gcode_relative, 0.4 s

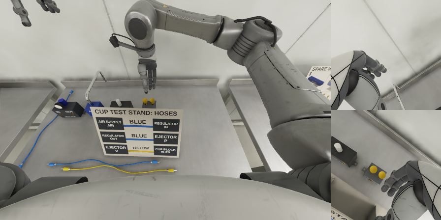R 484 75 1160, -53 2 -85, 84 -4 -53, 49, tips 13 18 134, 25 83 136, 7 83 135, -12 83 131. L 566 367 1396, 0 0 -100, -100 0 0, 104, tips 9 10 133, 25 -112 135, 7 -113 135, -11 -113 131. Base. Camera 128 1 1507, 56 -1 -83, -2 -100 0

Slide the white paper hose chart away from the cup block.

T1 G91 G1 X-34.4 Y49.4 Z4.9 A0.1 B-1.3 C-0.7 S48.6
T2 G91 G1 X0.1 Y0.2 Z-0.1
